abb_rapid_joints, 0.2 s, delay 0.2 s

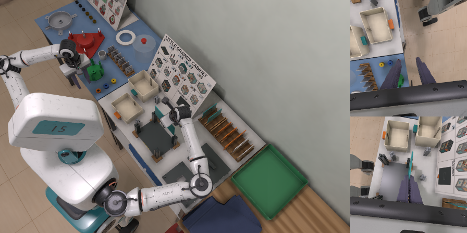R joints 96 41 -90 98 -74 69 -24, 498 -76 186, 9 45 -89, 98 -18 0, 3. L joints 115 75 -90 119 -72 107 -54, 350 340 247, 0 0 -100, -98 18 0, 44. Torso joints 344. Base. Camera 30 -464 1402, 37 26 -89, 65 -76 5
T_ROB_R: MoveAbsJ [96.1,41.3,-89.6,97.9,-74.1,68.7,-24.4], vmax, fine, tool0;
T_ROB_R: g_MoveTo 2.9;
T_ROB_L: MoveAbsJ [114.8,74.9,-90.3,119.1,-72.3,107.2,-53.7], vmax, fine, tool0;
T_ROB_L: g_MoveTo 44.1;
Set_torso [344.4];
Set_base [0.0,0.0,0.0];

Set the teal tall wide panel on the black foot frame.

T_ROB_R: MoveAbsJ [95.0,41.4,-90.1,98.1,-75.0,67.7,-24.6], vmax, fine, tool0;
T_ROB_R: g_MoveTo 0.1;
